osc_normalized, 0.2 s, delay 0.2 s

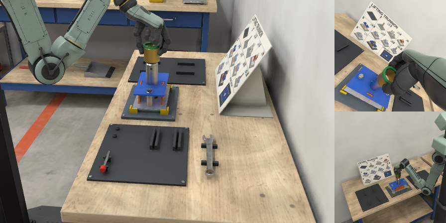R 468 205 1063, 3 -1 -100, 100 1 3, 46, tips 20 22 149, 31 88 150, 7 86 150, -13 51 68. Base. Camera 643 -1076 1512, -8 88 -47, 100 10 1

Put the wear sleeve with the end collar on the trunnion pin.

[0.011, 0.013, -0.028, 0.017, 0.000, 0.015, 0.45, 0.000, 0.000, 0.000, 0.000, 0.000, 0.000, 0.000, 0.000, 0.000, 0.000, 0.000, 0.000, 0.000, 0.000, 0.000]
